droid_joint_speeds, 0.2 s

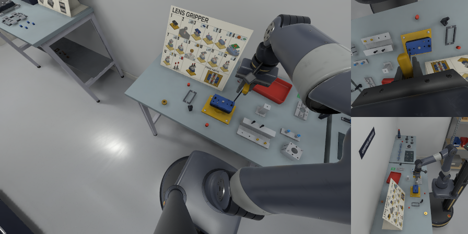R joints -19 11 92 0 76 -166, 404 115 193, 1 0 -100, -9 100 0, 17. Torso joints 457. Base. Head 30 64. Camera -6 185 611, 38 22 -90, 50 -87 0

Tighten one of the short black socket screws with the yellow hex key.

[-0.01, 0.00, 0.03, 0.00, -0.03, 0.01, 1.00, 0.000, 0.000, 0.000, 0.00, 0.00, 0.00]
